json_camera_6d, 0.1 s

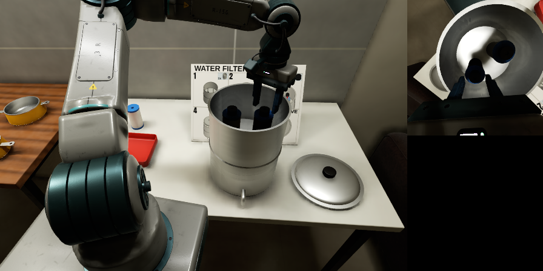R 170 -84 656, 4 74 68, -76 -42 50, 48. Base. Camera 679, -4 -73 -68
{"arm": {"position": [0.170, -0.084, 0.656], "rotation": [-0.654, 0.528, -0.542, -0.756, -0.423, 0.500], "gripper": 0.048}, "base": [0.000, 0.000, 0.000]}

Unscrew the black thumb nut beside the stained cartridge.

{"arm": {"position": [0.170, -0.079, 0.661], "rotation": [-0.744, 0.471, -0.474, -0.668, -0.487, 0.564], "gripper": 0.045}, "base": [0.000, 0.000, 0.000]}
